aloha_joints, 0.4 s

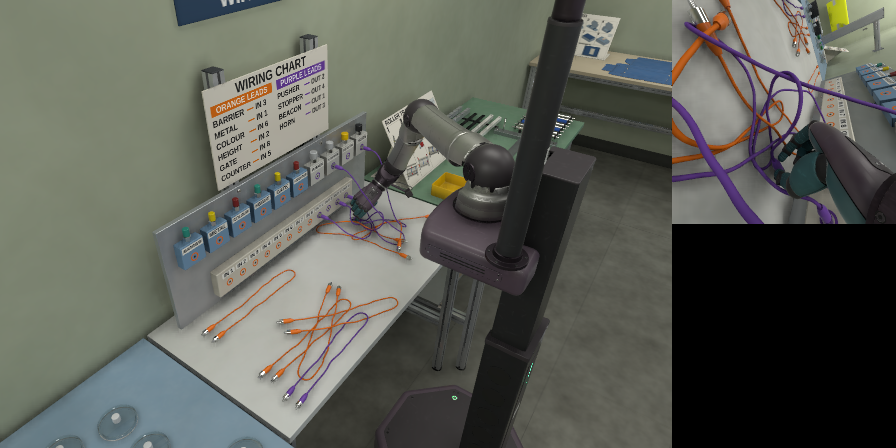R joints 35 92 -8 50 -120 -66 -1, 577 -234 23, 47 5 -88, -9 100 0, 3, tips 13 34 123, 17 60 125, 7 43 69, -10 41 60, -22 40 56. Torso joints 931. Base. Camera -253 1022 1055, 49 -66 -58, -80 -59 0
[0.612, 1.598, -0.133, 0.881, -2.089, -1.145, -0.018, 0.03, 0.013, 0.034, 0.123, 0.017, 0.060, 0.125, 0.007, 0.043, 0.069, -0.010, 0.041, 0.060, -0.022, 0.040, 0.056, 0.931, 0.000, 0.000, 0.000]

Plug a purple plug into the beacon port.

[0.610, 1.581, -0.136, 0.896, -2.089, -1.147, -0.016, 0.17, 0.016, 0.023, 0.124, 0.015, 0.067, 0.125, 0.006, 0.044, 0.074, -0.010, 0.041, 0.066, -0.022, 0.040, 0.058, 0.931, 0.000, 0.000, 0.000]
